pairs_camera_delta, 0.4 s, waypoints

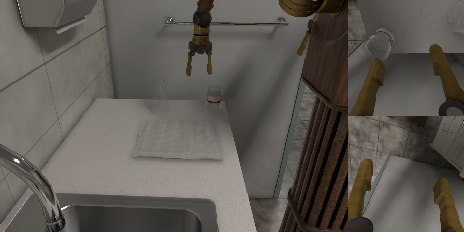R 556 -251 1051, 1 88 47, -100 -2 6, 100. L 105 -189 1118, -1 86 51, -98 9 -17, 75. Camera 538, -1 -88 -47

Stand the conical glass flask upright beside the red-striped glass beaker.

L: position x=-151 y=+19 z=-33 rotation rx=+4.7 ry=-27.6 rz=-12.3
